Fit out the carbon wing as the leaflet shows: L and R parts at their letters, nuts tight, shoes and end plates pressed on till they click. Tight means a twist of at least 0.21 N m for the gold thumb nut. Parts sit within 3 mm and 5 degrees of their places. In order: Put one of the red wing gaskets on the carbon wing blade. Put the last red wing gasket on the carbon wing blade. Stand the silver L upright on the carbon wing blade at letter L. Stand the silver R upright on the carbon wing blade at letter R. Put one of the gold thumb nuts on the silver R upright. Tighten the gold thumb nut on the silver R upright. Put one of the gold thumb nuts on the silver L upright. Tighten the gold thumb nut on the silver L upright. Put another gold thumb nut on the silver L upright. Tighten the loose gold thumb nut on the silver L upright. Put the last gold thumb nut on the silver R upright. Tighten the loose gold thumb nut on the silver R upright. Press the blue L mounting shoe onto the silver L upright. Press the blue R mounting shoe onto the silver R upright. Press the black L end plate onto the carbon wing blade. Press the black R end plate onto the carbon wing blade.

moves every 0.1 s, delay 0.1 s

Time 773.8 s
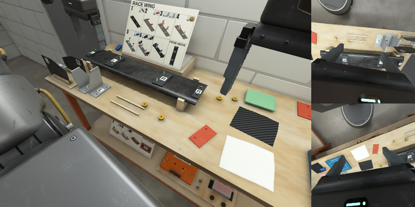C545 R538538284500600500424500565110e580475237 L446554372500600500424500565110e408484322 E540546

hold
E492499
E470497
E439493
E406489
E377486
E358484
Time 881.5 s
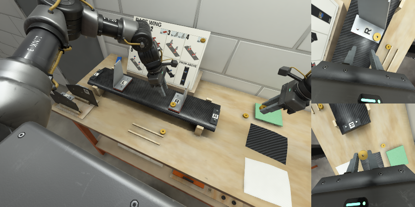C552 R604613332472594520556499583027e638535259 L510636374533594491474500404040e436542359 E526552

R502471482
R500483489
R500493496
R500498499
hold
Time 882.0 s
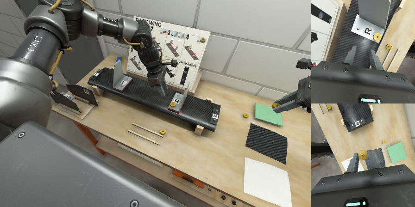C552 R605605327472594520556500583027e640531254 L510636374533594491474500404040e436542359 E526552

hold
E497500
E480500
E451500
E417500
E388500
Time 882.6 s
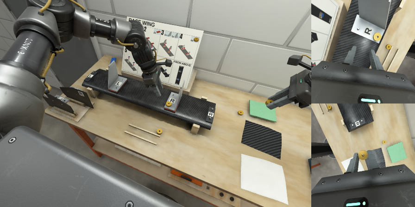C552 R593605338470594516547500588027e636531269 L495636374533594495485500401040e422542351 E520552

E369500
E366500
E379500
E407500
E443500
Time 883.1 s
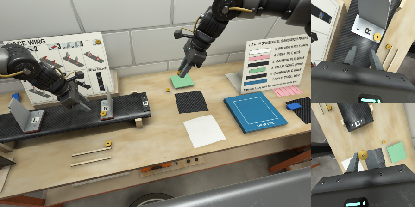C552 R509605374466594494483500599027e585531345 L409636342530594516548500412040e365542279 E482552

hold
hold
hold
hold
hold
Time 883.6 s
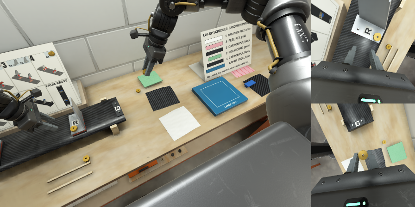C552 R488605373467594490469500595027e568531356 L394636328527594520560500420040e360542260 E474552

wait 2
B500500505
B500500513
B500500523
R498500499 L498500499 B500500532
L498500498 B500500541
R498499499 B500500549
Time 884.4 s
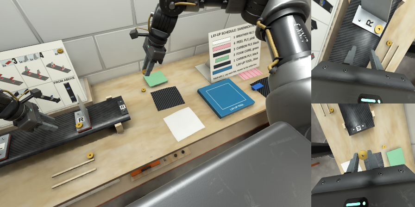C552 R488605373467594490469500595027e565531357 L393636328527594520560500420040e359542257 E474552

R499499500 B500500557
R499499500 B500500563
L499500499 B500500570
R499500499 B500500574
B500500578
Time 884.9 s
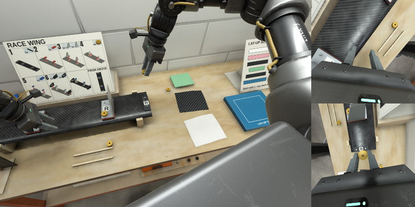C552 R488605374467594489469500595027e563531358 L393636327527594520560500420040e358542255 E474552

B500500582
R499499499 B500500583
B500500583
B500500583
B500500583
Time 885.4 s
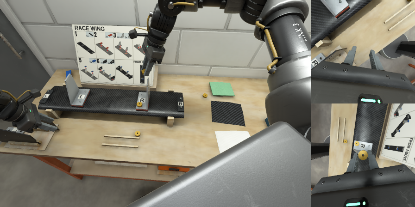C552 R488605373467594489469500595027e563531358 L393636327527594520560500420040e358542254 E474552

B500500580
B500500576
B500500571
B500500565
R502500500 B500500559
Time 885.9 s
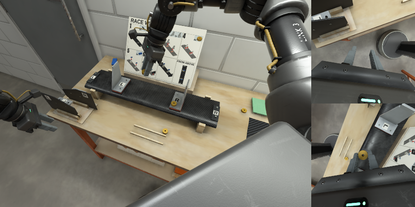C552 R488605373467594490469500595027e564531358 L393636327527594520560500420040e359542256 E474552

B500500551
R502500500 B500500544
B500500536
L502499501 B500500527
R502500500 B500500517
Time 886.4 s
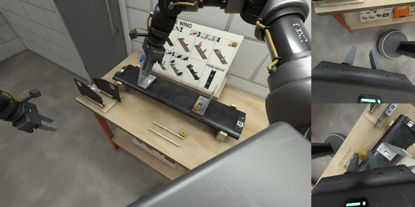C552 R488605373467594490469500595027e566531357 L393636327527594520560500420040e359542258 E474552

hold
R503500501 L502500501
hold
hold
hold
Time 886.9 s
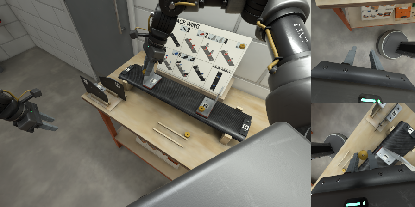C552 R488605374467594490469500595027e567531356 L394636328527594520560500420040e359542259 E474552

hold
R505509509500503500500
R512519521500506500500
R520530532500510500500
R523536539500512500500
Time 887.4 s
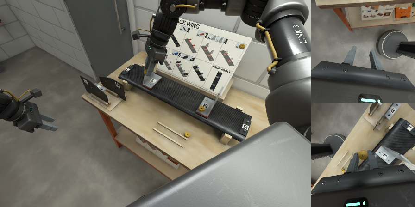C552 R491609379467594491474500597027e569535357 L394636328527594520560500420040e360542260 E474552

R524539541500513500500
R524539541501513500500
R524539541501513500500
R523537540501512500500
R519531533501510500500
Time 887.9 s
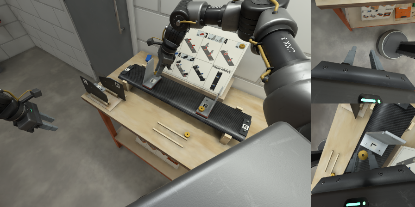C552 R503629399466594498496501600027e569547358 L394636328527594520560500420040e360542260 E474552

R514523525501508500500
R507512514
hold
R500499499
hold
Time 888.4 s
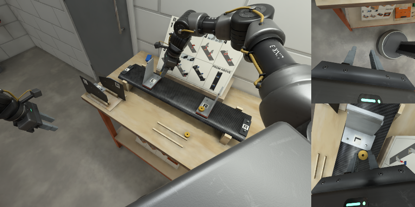C552 R508637408466594502505500600027e568551358 L394636328527594520560500420040e360542260 E474552

hold
hold
hold
hold
hold
hold
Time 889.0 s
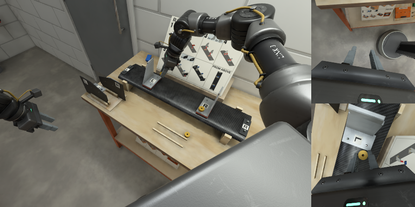C552 R508636407466594502505500600027e568551358 L394636328527594520560500420040e360542260 E474552

hold
R499500500
hold
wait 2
R492504505
R484509510499501499500
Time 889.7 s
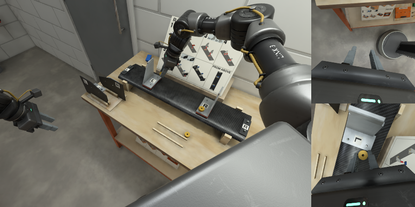C552 R508637408466594502505500600027e566551359 L394636328527594520560500420040e360542260 E474552

R482513511
R488512508
R495508503501500500500
hold
hold
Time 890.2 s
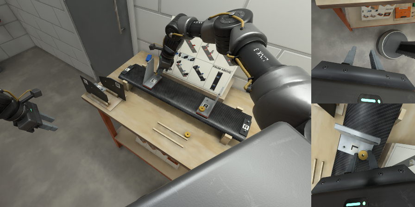C552 R502642411467594501505500600027e557555359 L394636328527594520560500420040e360542259 E474552

hold
hold
hold
hold
hold
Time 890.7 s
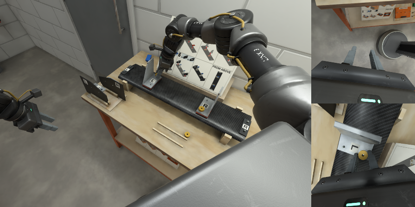C552 R502642411466594502505500600027e557555359 L394636328527594520560500420040e360542259 E474552

R500501501
R500503501500499501500
R500505501
R500504500
R500505500
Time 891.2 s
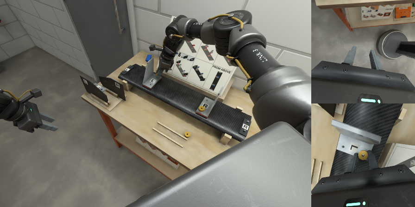C552 R502642412465594501504500600027e556556359 L394636328527594520560500420040e360542260 E474552

R500506500
hold
R500501500
hold
hold
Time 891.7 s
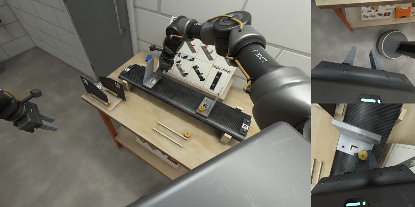C552 R502642412465594501505500600027e556556359 L394636328527594520560500420040e360542260 E474552

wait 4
R499502500
R499503500
hold
R500504500
R499504500
hold
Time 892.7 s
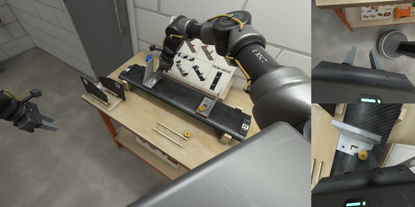C552 R502643412465594502505500600027e556556359 L394636328527594520560500420040e360542260 E474552

R500504500
hold
R500504499
R499504499
hold
R498504500
R499504501
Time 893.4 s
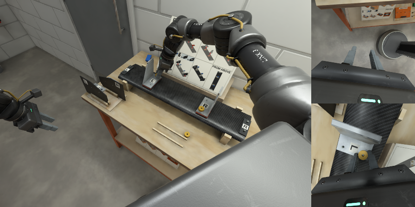C552 R502642412465594502505500600027e556556359 L394636328527594520560500420040e359542260 E474552

hold
hold
R500503502
R501504502
R502504501
hold
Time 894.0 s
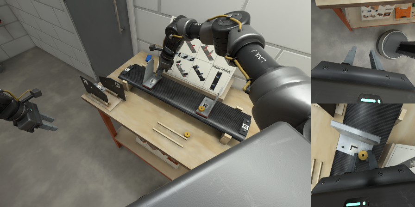C552 R502643412465594501504500600027e556556359 L394636328527594520560500420040e360542260 E474552

R503504500
R504504499
R504504498
R503504497
hold
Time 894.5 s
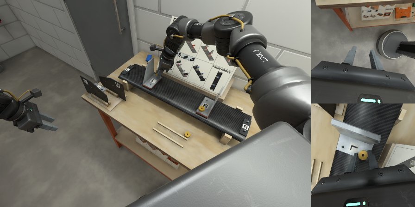C552 R502643412465594502504500600027e558556359 L394636328527594520560500420040e360542260 E474552

R502503500
hold
R501502500
hold
R501504500
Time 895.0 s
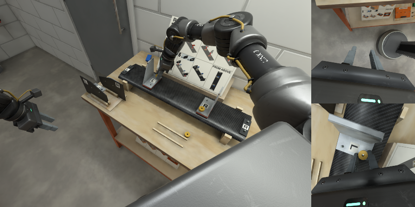C552 R502644411465594501504500600027e557557359 L394636328527594520560500420040e360542260 E474552

R501505500500500500500
hold
R501506500
hold
R501505500
hold
R501505500499500500500
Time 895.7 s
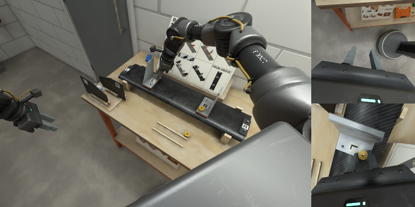C552 R502644412465594502504500600027e557557359 L394636328527594520560500420040e360542260 E474552

R500501501500500500500
hold
hold
hold
hold
R500502501500510499500
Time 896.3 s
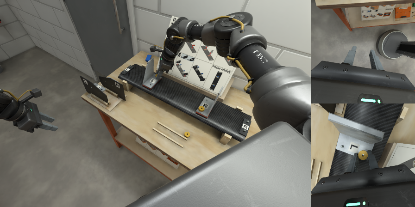C552 R502644411465593502504500600027e557557359 L394636328527594520560500420040e360542260 E474552

R499503502500521499500
R499504502500530499500
R500504502500533499500
R500504502500535500500
R500504502500535500500
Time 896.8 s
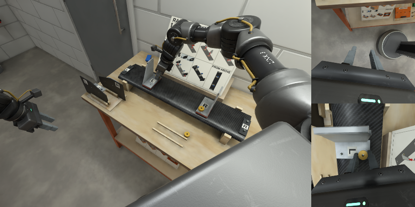C552 R502644412471594517549499587027e564559359 L394636328527594520560500420040e359542260 E474552

R500504502500532500500
R500504502500527500515
R500504502500517501505
R499503501
hold
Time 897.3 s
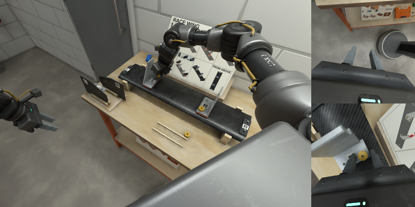C552 R502645412478594527578500563042e564561358 L394636328527594520560500420040e360542259 E474552

hold
hold
hold
hold
hold
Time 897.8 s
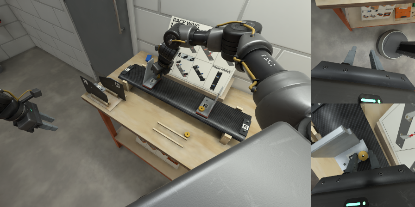C552 R502645412478594527578500563032e564561358 L394636328527594520560500420040e360542260 E474552

R500495500500496500500
R500490500500491500500
R500488500500480499500
R500491499499471499500
R500494499499464500500
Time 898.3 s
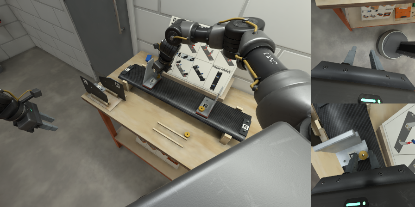C552 R502641412473594521560499580032e565558359 L394636328527594520560500420040e360542260 E474552

R499497499500462500500
R496500497500463500500
R494501495500468500500
R495504495500481500500
R498506498500493500500
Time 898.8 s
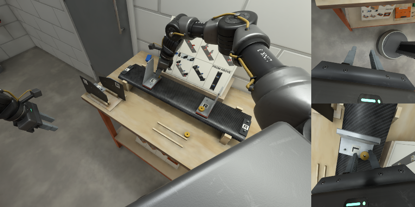C552 R501641410466594503510500600032e558555359 L394636328527594520560500420040e360542260 E474552

R500505499
R501506499
hold
R500506500499500500500
hold
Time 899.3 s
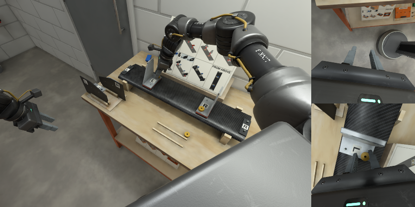C552 R500641411466594504508499600032e558556359 L394636328527594520560500420040e360543260 E474552

hold
R505505495
R509505490
R508505484
R504505481
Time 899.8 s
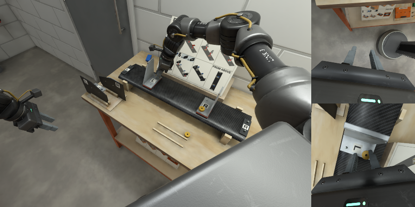C552 R502641408465594504508499600033e564555359 L394636328527594520560500420040e360542260 E474552

R497505482
R492505487
R489505495
R488505503
R492505511
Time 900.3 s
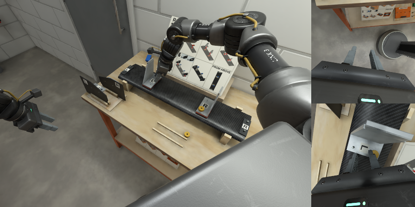C552 R498641404466594504508499600032e563556359 L394636328527594520560500420040e359542260 E474552

R498505516
R506505516
R512505512
R515506504
R515506496
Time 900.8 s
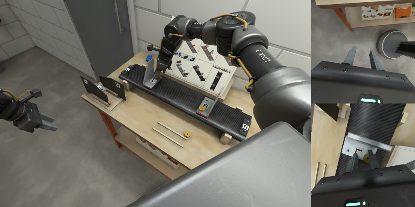C552 R500641410465594503508500600032e559556359 L394636328527594520560500420040e360542260 E474552

R511506487
R505505482
R498505483
R492505487
R489505495
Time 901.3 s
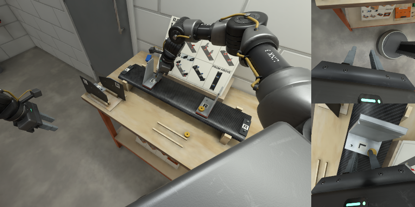C552 R500641404465594504508498600033e565556359 L394636328527594520560500420040e359542260 E474552

R489505502
R492505511
R498505516
R505506516
R512506512
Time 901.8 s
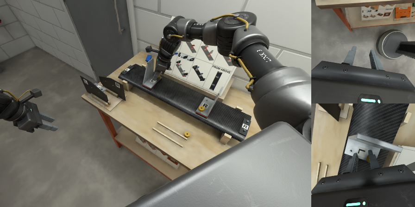C552 R498641409466594503508500600031e558556360 L394636328527594520560500420040e360542260 E474552

R515506504
R516506496
R511506487
R505505482
R497506482
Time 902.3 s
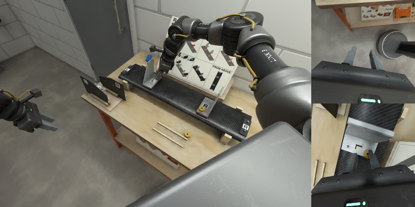C552 R502641406465594504508499600033e565556359 L394636328527594520560500420040e360542260 E474552

R492506487
R489505495
R488505503
R492505511
R498505516
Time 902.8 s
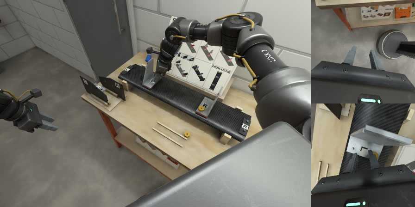C552 R498641406466594503508499600031e561556360 L394636328527594520560500420040e360542260 E474552

R506506516
R512506512
R514506504
R514506495
R510506487
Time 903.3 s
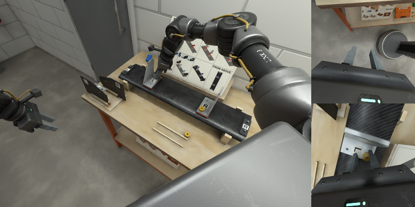C552 R501641409465594504508499600033e561556359 L394636328527594520560500420040e360542260 E474552

R505506482
R498506483
R492506486
R489506494
R488505502
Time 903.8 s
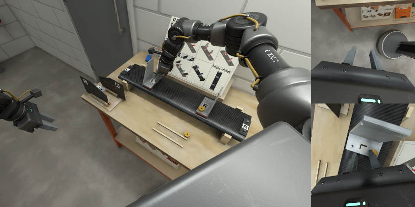C552 R499641404466594504508498600033e564556359 L394636328527594520560500420040e359542260 E474552

R492505511
R498505516
R505506516
R511506512
R514506504
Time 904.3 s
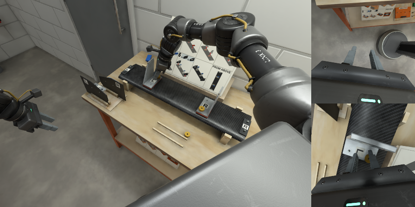C552 R499641409465594503508500600032e558556360 L394636328527594520560500420040e360542260 E474552

R515506495
R510506487
R505506482
R497506482
R492506486
